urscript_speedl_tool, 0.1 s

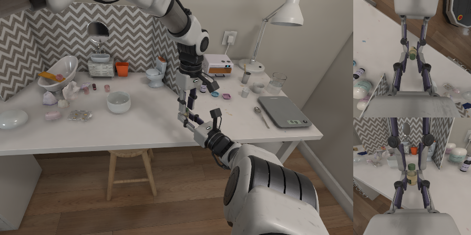R 73 455 526, -62 4 79, 79 0 62, 22. L 74 415 527, 5 100 -5, -78 1 -63, 26. Camera 1326, 6 66 75, 100 -10 0

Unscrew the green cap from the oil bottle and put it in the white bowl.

speedl(in_tool([0.000, 0.000, 0.000, 0.00, 0.00, 0.00]), a=5) # right
rq_move(255) # right
speedl(in_tool([0.005, 0.003, 0.000, 0.00, -0.06, 0.19]), a=5) # left
rq_move(187) # left
